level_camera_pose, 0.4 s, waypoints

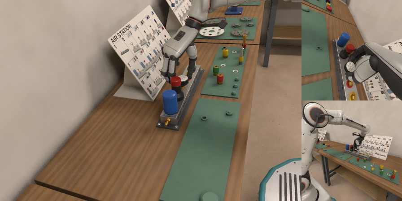R 56 520 850, 0 100 0, -87 0 -50, 46, tips 21 32 177, 34 99 178, 9 99 178, -14 57 94, -30 55 84. Base. Camera 598, -8 58 81, 99 13 0
R514630463500600500413500450046t500500500i500500500m500500500r500500500l500500500 B500500500

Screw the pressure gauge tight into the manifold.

R514630462500600500400500499027t502526494i499490498m499487495r500500495l501501495
